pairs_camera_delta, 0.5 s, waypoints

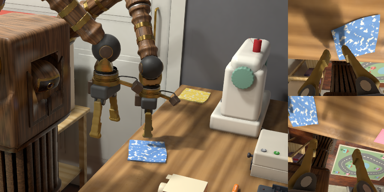R -103 77 1129, -4 93 36, -37 32 -87, 100. L 13 108 1358, -4 93 36, -6 36 -93, 34. Camera 636, 4 -93 -36

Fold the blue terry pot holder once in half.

R: rotation rx=+0.0 ry=+0.0 rz=-0.1 | L: position x=-2 y=+28 z=+9
